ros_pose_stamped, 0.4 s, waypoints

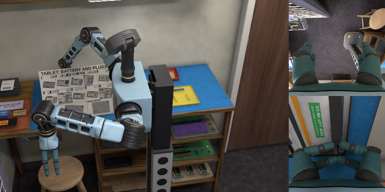R 380 -564 862, 2 5 -100, -2 100 5, 8, tips 19 -12 108, 19 12 110, -19 6 107, -19 -5 107. L 388 409 1238, 0 0 -100, 0 -100 0, 112, tips 19 66 131, 19 -66 131, -19 -66 131, -19 66 131. Base. Camera 207 1409 2227, -13 -80 -59, -99 16 1
right_pose: {position: {x: 0.3801, y: -0.5643, z: 0.8623}, orientation: {x: -0.010, y: 1.000, z: 0.026, w: 0.010}}
right_gripper: {position: 0.0079}
right_thumb: {thumb_x: 0.0186, thumb_y: -0.0120, thumb_z: 0.1084}
right_index: {index_x: 0.0186, index_y: 0.0120, index_z: 0.1096}
right_middle: {middle_x: -0.0186, middle_y: 0.0056, middle_z: 0.1068}
right_ring: {ring_x: -0.0186, ring_y: -0.0053, ring_z: 0.1067}
left_pose: {position: {x: 0.3876, y: 0.4087, z: 1.2378}, orientation: {x: 1.000, y: 0.000, z: -0.001, w: 0.000}}
left_gripper: {position: 0.1117}
left_thumb: {thumb_x: 0.0186, thumb_y: 0.0661, thumb_z: 0.1311}
left_index: {index_x: 0.0186, index_y: -0.0661, index_z: 0.1310}
left_middle: {middle_x: -0.0186, middle_y: -0.0661, middle_z: 0.1310}
left_ring: {ring_x: -0.0186, ring_y: 0.0661, ring_z: 0.1310}
base: {forward: 0.0000, left: 0.0000, turn_left: 0.000}

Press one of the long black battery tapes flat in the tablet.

right_pose: {position: {x: 0.3800, y: -0.5631, z: 0.8584}, orientation: {x: -0.004, y: 1.000, z: 0.026, w: 0.010}}
right_gripper: {position: 0.0000}
right_thumb: {thumb_x: 0.0185, thumb_y: -0.0053, thumb_z: 0.1040}
right_index: {index_x: 0.0186, index_y: 0.0003, index_z: 0.1009}
right_middle: {middle_x: -0.0186, middle_y: -0.0014, middle_z: 0.1018}
right_ring: {ring_x: -0.0186, ring_y: 0.0014, ring_z: 0.1018}
left_pose: {position: {x: 0.3877, y: 0.4089, z: 1.2377}, orientation: {x: 1.000, y: 0.000, z: 0.000, w: 0.000}}
base: {forward: 0.0002, left: -0.0002, turn_left: 0.000}
